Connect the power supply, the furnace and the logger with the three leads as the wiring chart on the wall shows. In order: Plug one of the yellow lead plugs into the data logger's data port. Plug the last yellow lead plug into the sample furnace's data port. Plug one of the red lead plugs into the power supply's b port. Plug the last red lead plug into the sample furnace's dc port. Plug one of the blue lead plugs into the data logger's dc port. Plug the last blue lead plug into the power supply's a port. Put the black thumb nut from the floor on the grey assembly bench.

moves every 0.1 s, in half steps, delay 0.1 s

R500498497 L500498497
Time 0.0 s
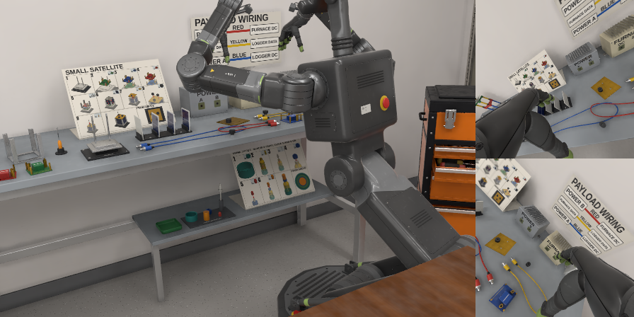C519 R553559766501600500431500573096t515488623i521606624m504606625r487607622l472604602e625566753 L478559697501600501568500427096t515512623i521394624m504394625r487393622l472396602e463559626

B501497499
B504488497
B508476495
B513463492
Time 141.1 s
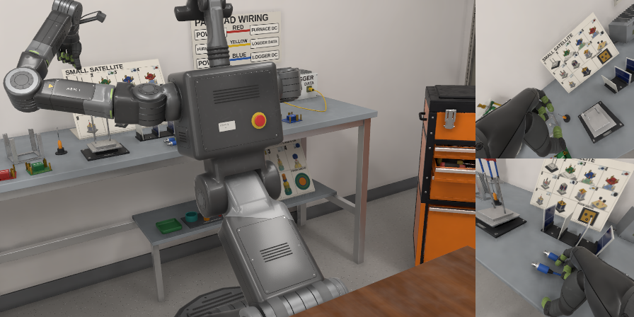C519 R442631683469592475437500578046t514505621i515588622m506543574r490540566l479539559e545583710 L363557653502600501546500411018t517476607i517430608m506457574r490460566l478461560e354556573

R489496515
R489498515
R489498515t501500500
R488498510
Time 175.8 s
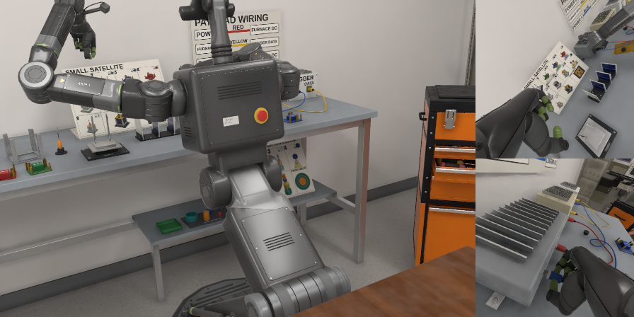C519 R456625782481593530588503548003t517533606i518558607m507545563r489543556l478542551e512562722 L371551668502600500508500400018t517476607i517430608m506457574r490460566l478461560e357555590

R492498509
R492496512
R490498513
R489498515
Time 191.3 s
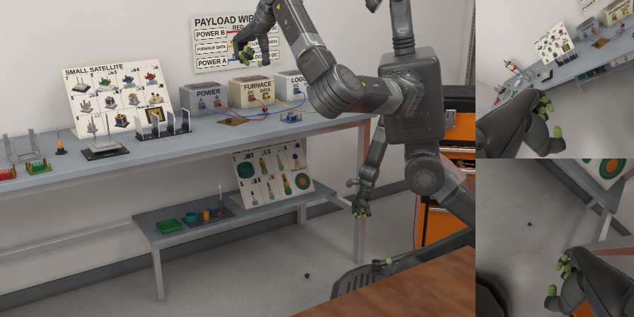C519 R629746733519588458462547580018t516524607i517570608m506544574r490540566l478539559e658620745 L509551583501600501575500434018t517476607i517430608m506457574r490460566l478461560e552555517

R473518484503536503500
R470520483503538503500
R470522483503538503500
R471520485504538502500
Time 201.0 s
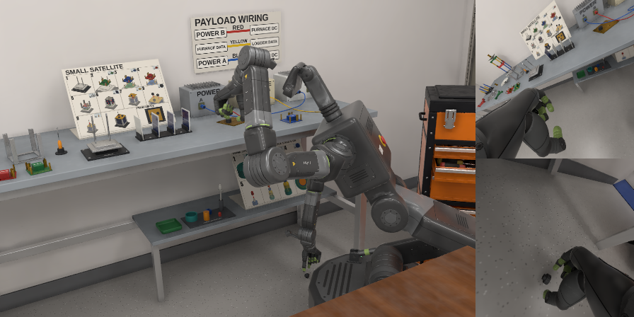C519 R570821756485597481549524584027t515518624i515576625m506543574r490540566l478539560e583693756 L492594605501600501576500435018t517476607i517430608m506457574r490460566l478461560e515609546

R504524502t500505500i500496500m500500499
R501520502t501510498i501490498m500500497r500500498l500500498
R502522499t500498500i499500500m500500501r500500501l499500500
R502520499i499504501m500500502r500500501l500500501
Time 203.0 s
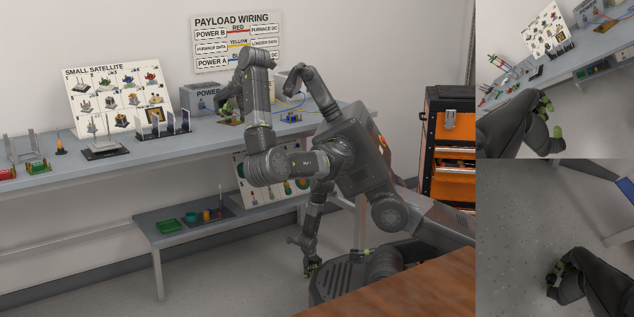C519 R571829756485597482550523584012t515528624i515566626m506543574r490540566l479539560e584702741 L492594605501600501576500435018t517476607i517430608m506457574r490460566l478461560e515609546

Rt500503499i501494498l500500499
Rt500509497i501490496m500500497r500500497l500500498
Rt501516496i501489496l501500497
Rt501515496m500500497r500500497
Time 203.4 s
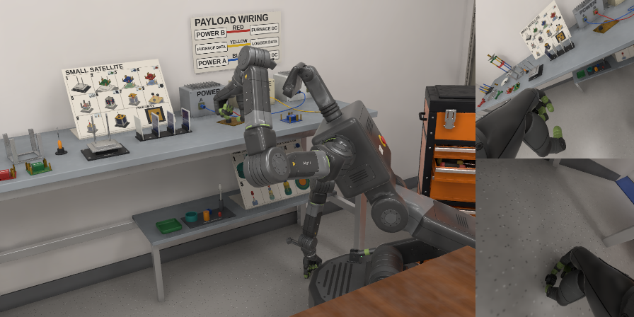C519 R570830756485597481549524584011t515527624i515563625m506544573r490540565l479539559e584702740 L492594605501600501576500435018t517476607i517430608m506457574r490460566l478461560e515609546

Rm500500497r500500497l501501497
Rm500500497r500500497
Rm500500497r500500497l500500498
Rt502513497m500500497r500500497l500500498
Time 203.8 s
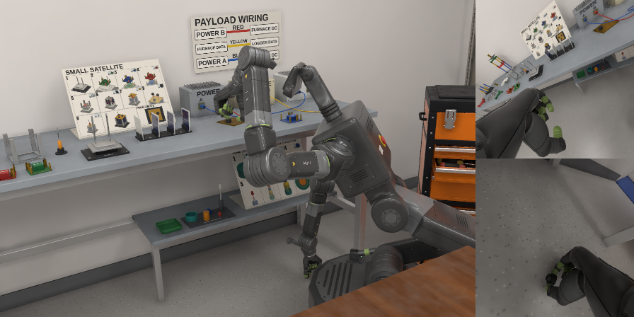C519 R570829756485597481549524584009t515529624i515563625m506544569r491540561l479540555e584702740 L492594605501600501576500435018t517476607i517430608m506457574r490460566l478461560e515609546

hold
Rm500500497r499501498l500501498
hold
Rt501513496m500500497r500501498l500501498
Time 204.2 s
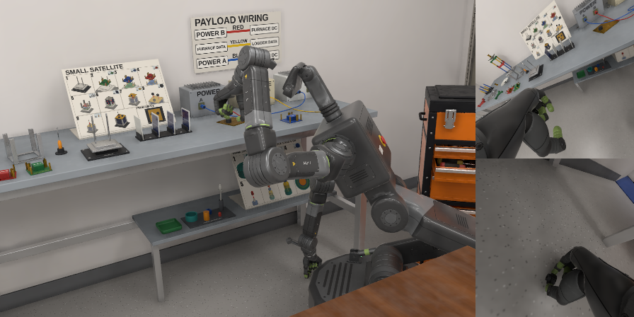C519 R570829756485597481549524584010t516529624i515563625m507544566r490540558l479540553e584702740 L492594605501600501576500435018t517476607i517430608m506457574r490460566l478461560e515609546

hold
hold
Rm500501499r499502499
hold
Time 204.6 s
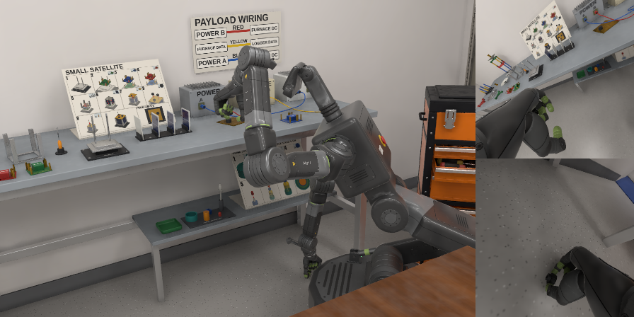C519 R570829756485597481549524584010t516529624i515563625m507545563r490542556l478541551e584702740 L492594605501600501576500435018t517476607i517430608m506457574r490460566l478461560e515609546

R500498497
hold
hold
R500486500
R499474498
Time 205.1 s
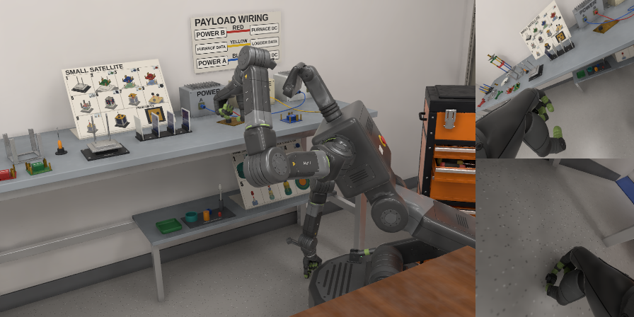C519 R570829756485597481549524584010t516529624i515563625m507545562r490543556l478541551e584702740 L492594605501600501576500435018t517476607i517430608m506457574r490460566l478461560e515609546

R498468501
R500468500
R503470500
R500472500
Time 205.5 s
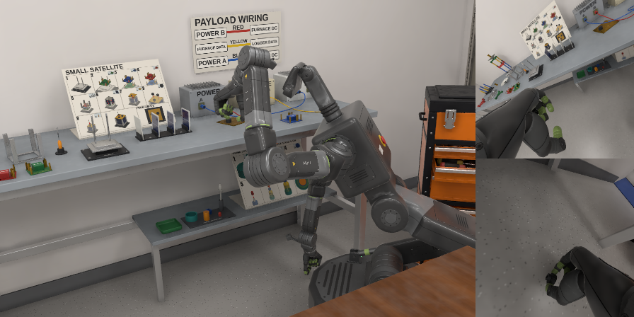C519 R570823756485597481549524584010t516529624i515563625m507545562r490543556l478541551e584697750 L492594605501600501576500435018t517476607i517430608m506457574r490460566l478461560e515609546

R502482499
hold
hold
hold
B500504497
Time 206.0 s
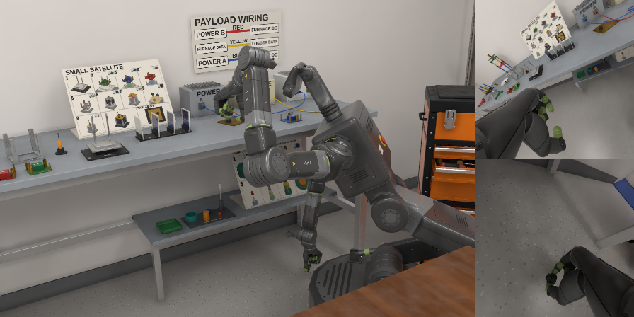C519 R570821756485597481549524584010t516529624i515563625m507545562r490543556l478541551e584694755 L492594605501600501576500435018t517476607i517430608m506457574r490460566l478461560e515609546

B500516487
B500532474
B501546464
B501553459
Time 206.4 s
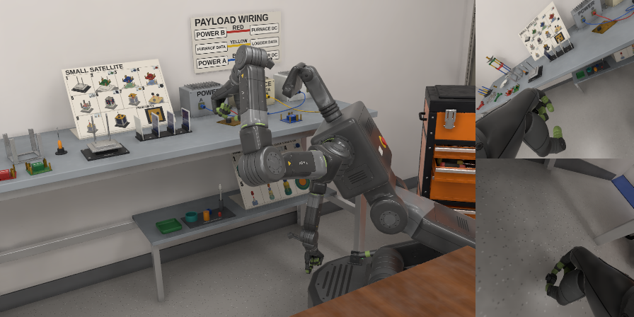C519 R573821752484597481552525582010t516529624i515563625m507545562r490543556l478541551e586694750 L489594605501600501573500432018t517476607i517430608m506457574r490460566l478461560e509609544

B501552459
B501545464
R500500500 B501532474
B500516488
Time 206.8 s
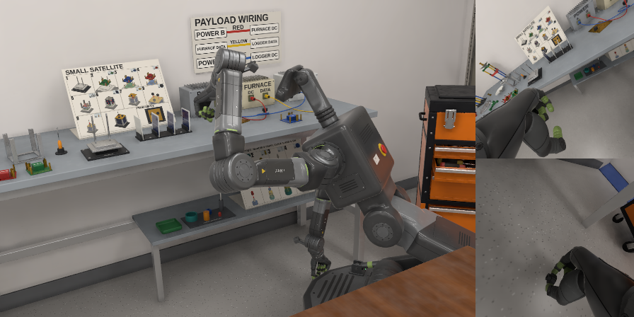C519 R578820736482597484562524575010t516529624i515563625m507545562r490543556l478541551e591694733 L477595599501600501565500424018t517476607i517430608m506457574r490460566l478461560e491609538

B502510493
B506516489
B509523483
B508520486
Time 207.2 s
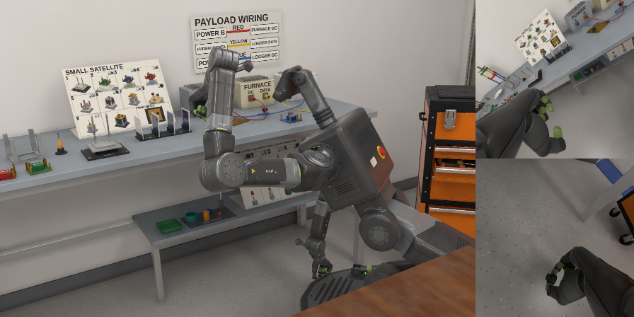C519 R578821732481597484564525573010t516529624i515563625m507545562r490543556l478541551e591694728 L474594600501600501562500422018t517476607i517430608m506457574r490460566l478461560e484609537

hold
hold
B499500499
B500502498
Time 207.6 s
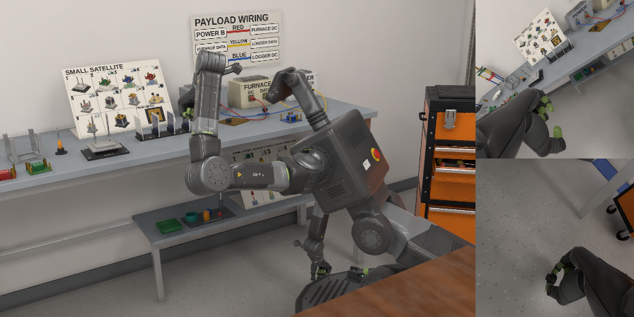C519 R576821729481597485566524571010t516529624i515563625m507545562r490543556l478541551e589694725 L468594598501600501560500420018t517477607i517430608m506457574r490460566l478461560e478609536

B501504497
B502505497
B502505496
B502506496
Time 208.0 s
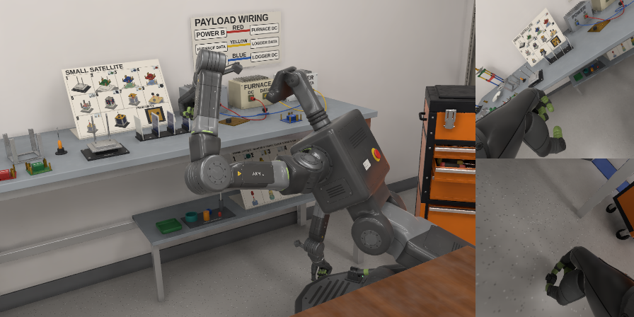C519 R577821728481597485566524571010t516529624i515563625m507545562r490543556l478541551e590694724 L467594598501600501560500420018t517476607i517430608m506457574r490460566l478461560e476609536

B502507496
B503507495
B503508495
B503509494
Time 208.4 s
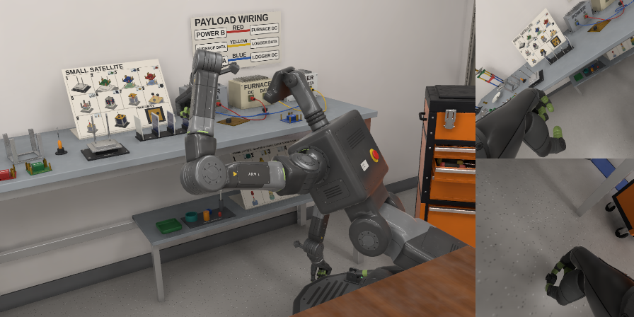C519 R576821727481597485567524570010t516529624i515563625m507545562r490543556l478541551e589694723 L465594598501600501559500419018t517476607i517430608m506457574r490460566l478461560e473609536

B503509494
B503509493
B503510493
B504510493
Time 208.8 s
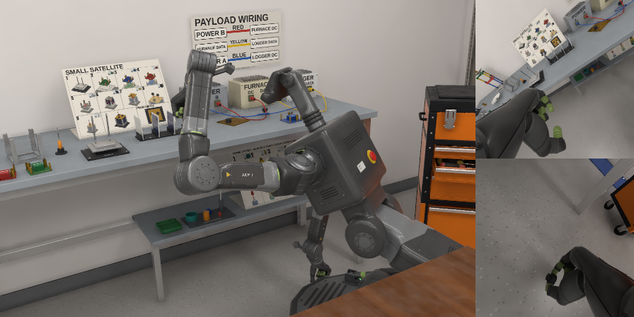C519 R575821725481597485569524569010t516529624i515563625m507545562r490543556l478541551e588694720 L462594598501600501557500418018t517476607i517430608m506457574r490460566l478461560e469609536

B504510493
B504511492
B503511492
B503510493
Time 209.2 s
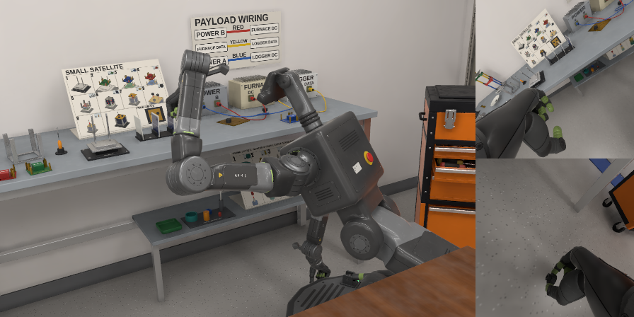C519 R574821722480597486570524567010t516529624i515563625m507545562r490543556l478541551e587694718 L458594598501600501555500417018t517476607i517430608m506457574r490460566l478461560e464609536

B504510493
B504510493
B504510493
B503510493
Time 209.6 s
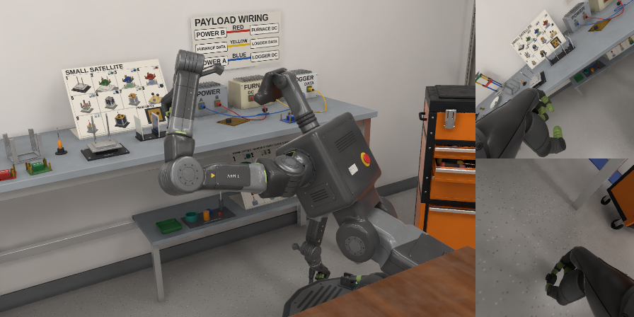C519 R573821720480597486572524566010t516529624i515563625m507545562r490543556l478541551e585694715 L454594598501600501554500416018t517476607i517430608m506457574r490460566l478461560e459609536

B503509493
B503509494
B503508494
B502508495
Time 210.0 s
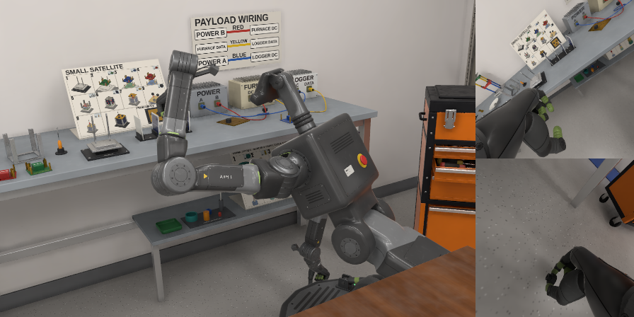C519 R572821718480597487573524564010t516529624i515563625m507545562r490543556l478541551e584694713 L451594599501600501552500415018t517476607i517430608m506457574r490460566l478461560e454609536

B502507495
B502506496
B502505496
B502504497
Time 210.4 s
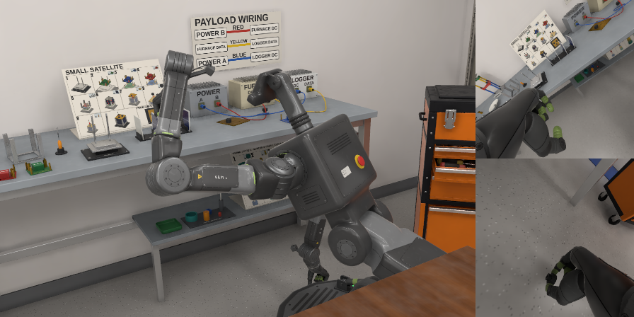C519 R571821716480597487574524563010t516529624i515563625m507545562r490543556l478541551e584694711 L448594599501600501551500414018t517476607i517430608m506457574r490460566l478461560e451609536

B501504497
hold
B501502499
hold
